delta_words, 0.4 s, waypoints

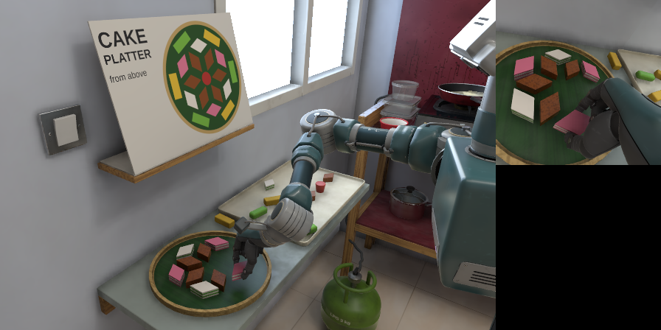R -14 613 729, -25 96 -12, -42 0 91, 18, tips 15 24 124, 15 69 125, 6 45 65, -10 42 58, -21 42 52. Base. Camera 666, 0 42 91, 100 -1 0

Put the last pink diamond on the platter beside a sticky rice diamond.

R left 3 down 8 away 2 close 15t501507499i501493499m500500500r500499501l501499501 B500500500
